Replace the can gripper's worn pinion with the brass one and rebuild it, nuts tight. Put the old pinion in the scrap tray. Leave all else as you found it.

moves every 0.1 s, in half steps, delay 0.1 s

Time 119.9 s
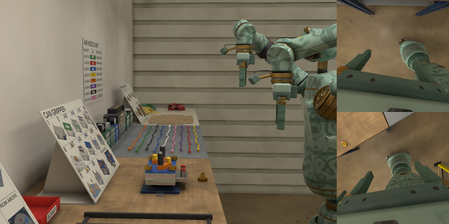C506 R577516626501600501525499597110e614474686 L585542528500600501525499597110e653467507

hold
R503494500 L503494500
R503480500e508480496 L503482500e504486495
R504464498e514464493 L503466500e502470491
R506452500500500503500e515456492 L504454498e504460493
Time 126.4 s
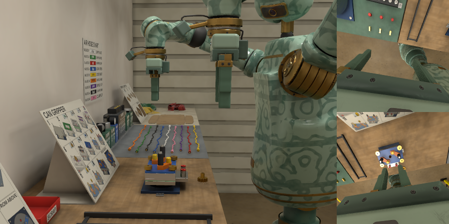C506 R491530546501600500506500600028e525469609 L526515431500600501508499600110e596442417

R500606500500498503500
R500608500
R500600500
R500578500
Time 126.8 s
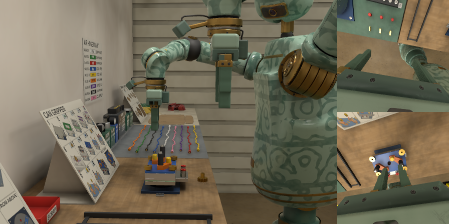C506 R490553546500600500505500600028e521482610 L526515431500600501508499600110e596442417

R500550500
R502524501
hold
hold
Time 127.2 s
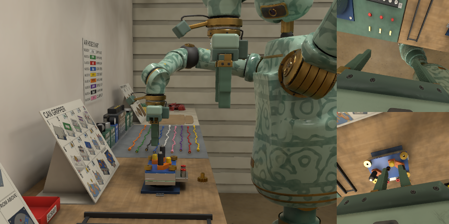C506 R491560546500600500505500600028e520486610 L526515431500600501508499600110e596442417

hold
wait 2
R500510497
R500524494500498500500
R498536496
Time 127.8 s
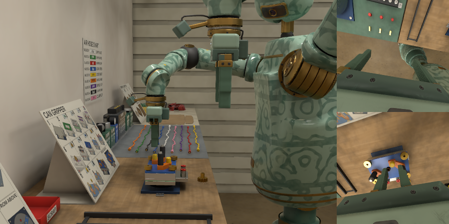C506 R490563546500600500504500600028e520487609 L526515431500600501508499600110e596442417

R498542499
R500536500
R502526501
R503514500
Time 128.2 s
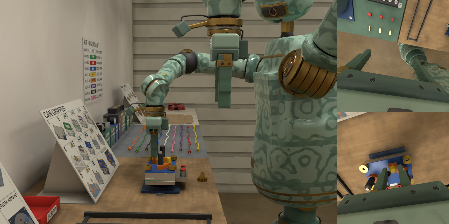C506 R490571546500600500504500600028e519492608 L526515431500600501508499600110e596442417

R501506498
R500502500
hold
R500498500500500500472
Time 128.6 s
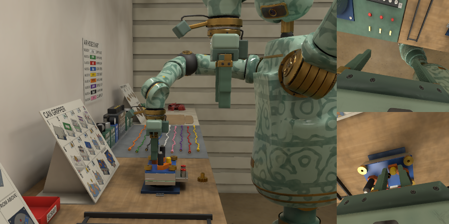C506 R490572545500600500504500600028e519492608 L526515430500600501508499600110e596442417

hold
hold
hold
hold
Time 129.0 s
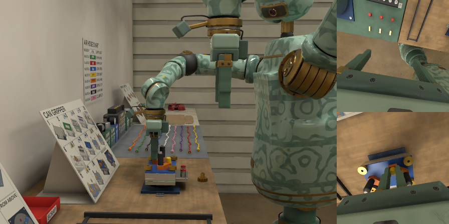C506 R490572545500600500504500600015e519492608 L526515431500600501508499600110e596442417

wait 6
R502498501
hold
hold
hold
R501488498
R501476498
R502462501
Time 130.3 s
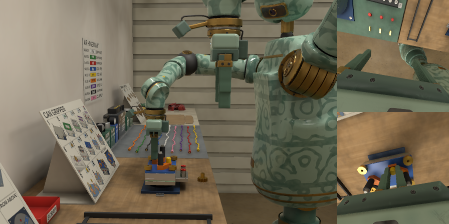C506 R490570545500600500504500600015e519491608 L526515431500600501508499600110e596442417

R499460507
R486482532500504500500
R471512562500506500500
R461534577498506499500
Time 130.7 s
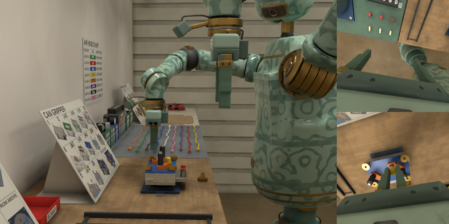C506 R488565550499600500505500600015e521489613 L526515430500600501508499600110e596442417

R460544581500504500500
R461548580502504501500
R461548580502504501500
R460550581500506500500
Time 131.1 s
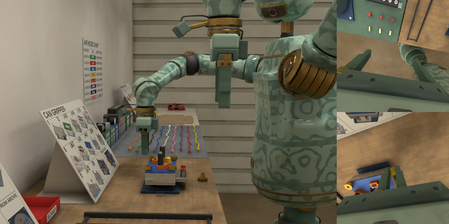C506 R479575568500600500509500600015e523495621 L526515431500600501508499600110e596442417

R464550577500506500500
R475556555502504501500
R487562528
R495550509
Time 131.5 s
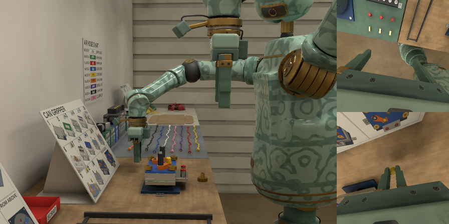C506 R473587582501600500512500599015e524503623 L526515431500600501508499600110e596442417

R499530502
R502514501
R500504500
R501500498500502500500
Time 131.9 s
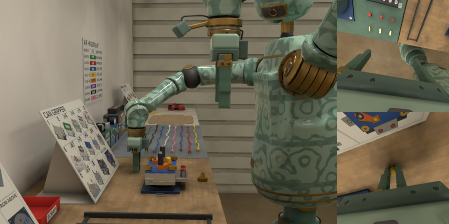C506 R472593583500600500512500599015e524506622 L526515431500600501508499600110e596442417

R501500498500502500515
R500500500500500500513
hold
hold
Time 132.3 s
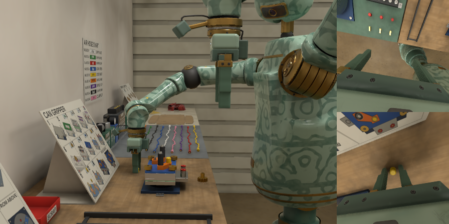C506 R472593582500600500513500599028e524506622 L526515431500600501508499600110e596442417

hold
hold
R501482498
R501462498
R505438494500498500500
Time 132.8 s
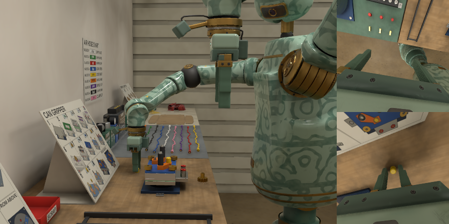C506 R472589582500600500513500599028e524503623 L526515431500600501508499600110e596442417

R513420485
R527424462500498500500
R539440438500496500500
R546448426
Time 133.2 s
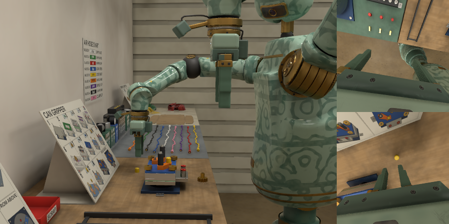C506 R477574574499600500511500599028e524494624 L526515431500600501508499600110e596442417

R549452423498498499500
R549452423498496499500
R550452422
R549452423
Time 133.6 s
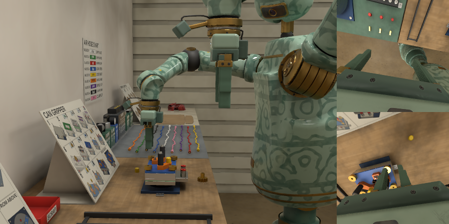C506 R488563557499600500508500600028e523487617 L526515431500600501508499600110e596442417

R549454423500496497500
R549454423
R549466426500496500500
R539506441500496500500
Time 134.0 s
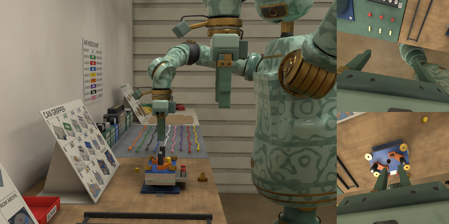C506 R498554541500600500506500600028e520481607 L526515431500600501508499600110e596442417

R525550458498496499500
R512568479
R504564495
R502548501
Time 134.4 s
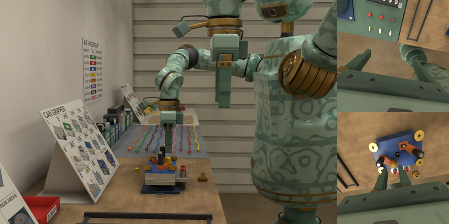C506 R502567535500600500504500600028e518489602 L526515431500600501508499600110e596442417

R502530501
R500516500
R500508500
hold
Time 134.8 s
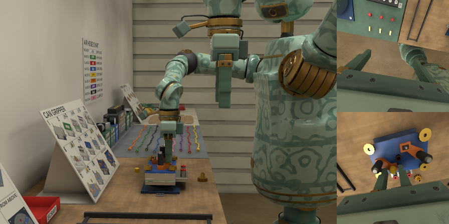C506 R502571535500600500504500600028e517492601 L526515430500600501508499600110e596442417

hold
R502498501500500500472
hold
hold
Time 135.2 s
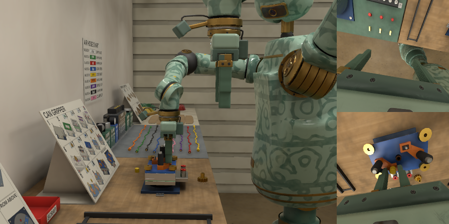C506 R502571535500600500504500600015e517492601 L526515430500600501508499600110e596442417

R500500500
hold
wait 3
R500488500
R500476500
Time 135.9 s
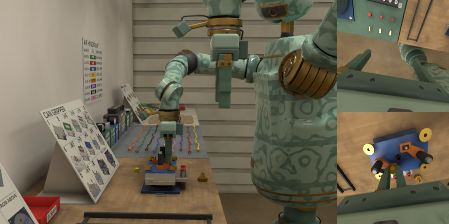C506 R502571535501600500504500600015e517491601 L526516431500600501508499600110e596442417

R502456501
R503444503
R501426511e510462516
R501422530
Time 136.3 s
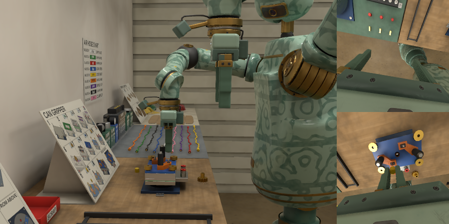C506 R502559536500600500504500600015e519484604 L526515430500600501508499600110e596442417

R502466559
R502518585
R503548596
R501554598502500501500
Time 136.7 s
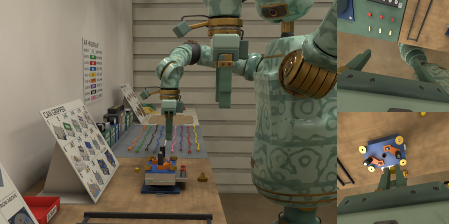C506 R502559553500600499504501600015e524484619 L526515431500600501508499600110e596442417

R501554595
R504554595
R504554595
R501554595
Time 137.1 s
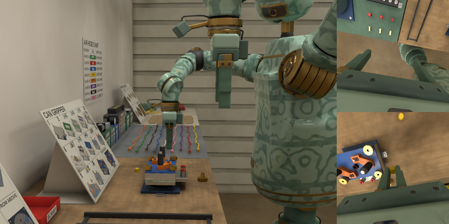C506 R503571573500600499504501600015e532489635 L526515430500600501508499600110e596442417

R502554593
R503556589
R503566562
R501570533
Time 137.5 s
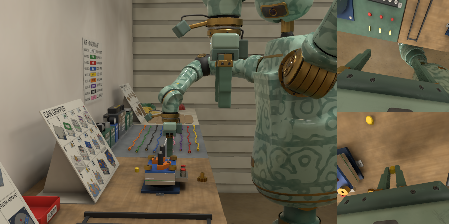C506 R504584591500600499504501600015e540496645 L526515431499600501508499600110e596442417

R500556513
R499534502
R501516498
R501506498
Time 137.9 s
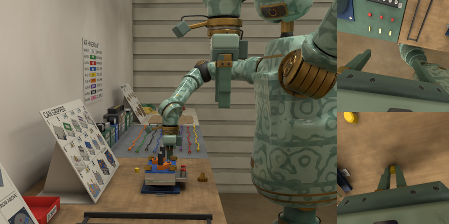C506 R503593593500600500504500600015e539501644 L526515431500600501508499600110e596442417

hold
R500500500500500500514
R500500500500500500513
hold
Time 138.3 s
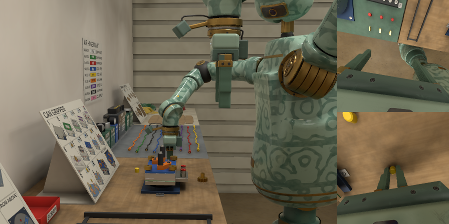C506 R503593593500600500504500600028e539501644 L526515431500600501508499600110e596442417

hold
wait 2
R500482500
R500460494500500500505
R492442472
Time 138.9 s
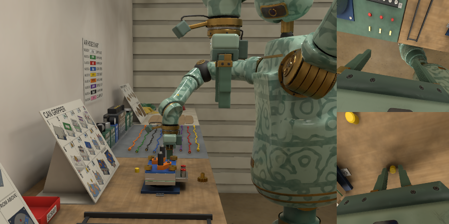C506 R503589592500600499504501600033e539499644 L526515431500600501508499600110e596442417

R483432446500500500497
R477428428
R473432420
R473434417
